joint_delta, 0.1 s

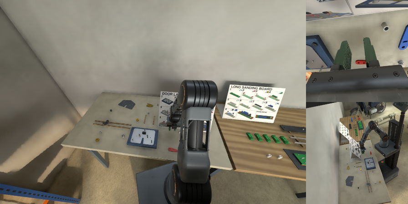R joints 18 29 124 1 28 0, 411 -111 931, 0 1 -100, -32 -95 -1, 28. Torso joints 582. Base. Camera 20 145 1615, 71 -19 -68, -26 -97 0

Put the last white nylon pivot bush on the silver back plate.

R563529488490478435500 B500500500
